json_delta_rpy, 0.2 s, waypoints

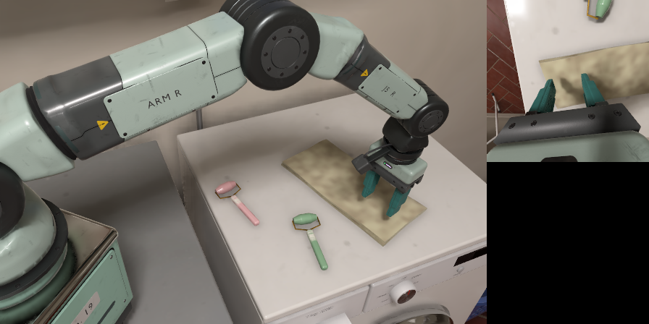R 477 -443 64, 3 6 -100, 47 88 7, 51. Camera -203 -438 701, 70 30 -66, 39 -92 0

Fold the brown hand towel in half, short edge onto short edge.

{"arm": {"position": {"x": -20.5, "y": -26.3, "z": 1.0}, "rotation": {"roll": 1.5, "pitch": -1.0, "yaw": 0.0}, "grip": 0.51}}
